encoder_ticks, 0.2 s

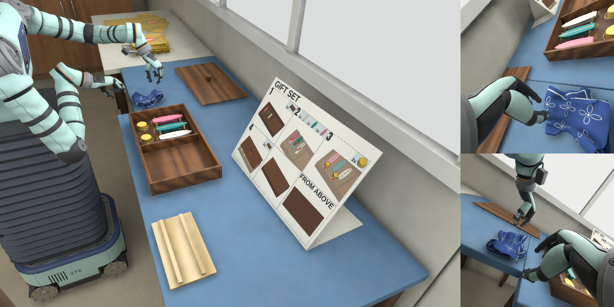R joints 26 14 -63 133 8 -126 119, 361 1 87, 42 21 -88, 90 -21 38, 26, tips 12 13 105, 13 66 105, 5 37 62. L joints 60 38 -46 99 82 -90 52, 522 62 85, -14 3 -99, -79 60 13, 11, tips 12 -23 104, 13 -56 105, 5 -37 63. Torso joints 226. Base. Camera 295 -1203 677, 33 71 -62, 91 -41 2
2346,2204,1326,3567,2138,612,3399,26,12,13,105,13,66,105,5,37,62,2736,2481,1521,3175,2981,1026,2639,11,12,-23,104,13,-56,105,5,-37,63,226,0,0,2048

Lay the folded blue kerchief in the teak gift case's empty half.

2346,2204,1326,3567,2138,612,3399,26,13,13,105,12,66,105,5,37,62,2758,2470,1500,3164,2960,985,2759,17,12,-19,104,13,-59,105,5,-36,62,226,0,0,2048
